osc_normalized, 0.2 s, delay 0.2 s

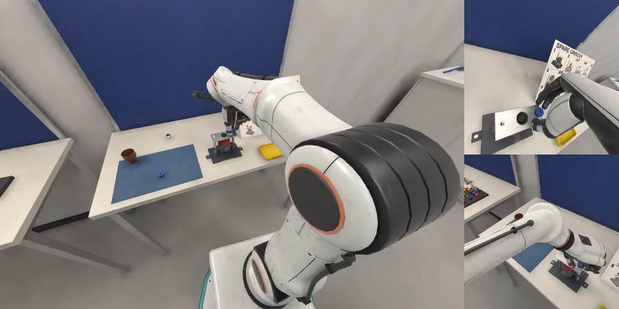R 604 -16 149, 1 0 -100, 82 -58 1, 36, tips 22 38 177, 34 95 178, 9 95 178, -14 57 94, -31 55 84. Camera 19 136 592, 68 -17 -72, -25 -97 0

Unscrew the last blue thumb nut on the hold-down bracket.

[0.002, -0.001, 0.000, -0.003, -0.003, -0.327, 0.48, 0.000, 0.000, 0.000, 0.000, 0.000, 0.000, 0.000, 0.000, 0.000, 0.000, 0.000, 0.000, 0.000, 0.000, 0.000]
